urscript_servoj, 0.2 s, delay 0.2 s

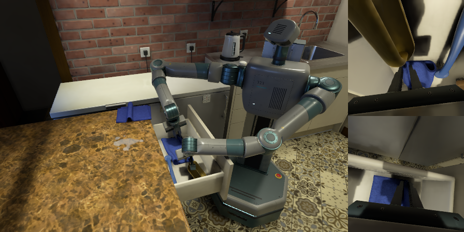R joints 100 78 -123 125 92 -87 -2, 324 -453 26, -36 -5 -93, -70 68 24, 18. L joints 69 -23 -77 45 -83 90 -69, 461 -316 30, -53 -26 -81, 66 -72 -20, 21. Torso joints 545. Camera 1246 27 859, -73 -40 -55, -47 88 -1
servoj([1.7518, 1.3663, -2.1551, 2.1869, 1.6012, -1.5102, -0.0363]) # right
rq_move(219) # right
servoj([1.1957, -0.3967, -1.3431, 0.7816, -1.4508, 1.5635, -1.2047]) # left
rq_move(212) # left
set_torso([0.545])

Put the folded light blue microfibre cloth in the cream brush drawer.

servoj([1.7860, 1.3841, -2.1274, 2.2057, 1.6325, -1.5609, -0.0342]) # right
rq_move(174) # right
servoj([1.2157, -0.3850, -1.3312, 0.8252, -1.4380, 1.5784, -1.1642]) # left
rq_move(174) # left
